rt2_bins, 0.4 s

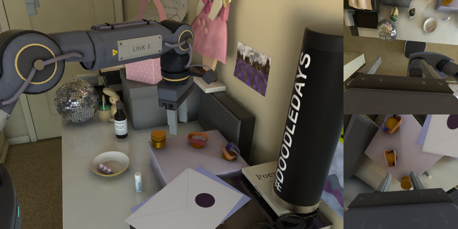R 594 66 150, 7 2 -100, -67 -74 -6, 53. L 281 349 410, 0 0 -100, 0 -100 0, 110. Camera 369 -568 539, 27 84 -48, 95 -31 0

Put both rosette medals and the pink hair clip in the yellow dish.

0 158 120 123 131 124 132 133 128 128 128 128 128 128 0
